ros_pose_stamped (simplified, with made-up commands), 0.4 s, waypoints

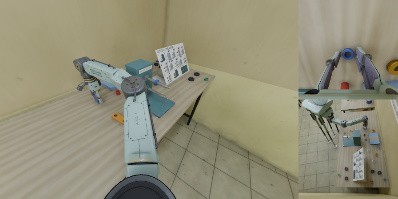R 835 223 28, 0 -1 -100, 82 57 -1, 44. Base. Head -12 40. Camera 239 -17 476, 75 -15 -64, -20 -98 0
pose: {position: {x: 0.8349, y: 0.2227, z: 0.0281}, orientation: {x: 0.463, y: 0.886, z: -0.003, w: 0.001}}
gripper: {position: 0.0443}
base: {forward: 0.0000, left: 0.0000, turn_left: 0.000}
head: {pan: -0.202, tilt: 0.700}

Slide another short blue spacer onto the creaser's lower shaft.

pose: {position: {x: 0.8352, y: 0.2226, z: 0.0166}, orientation: {x: 0.464, y: 0.886, z: -0.003, w: 0.001}}
base: {forward: 0.0000, left: -0.0002, turn_left: 0.000}
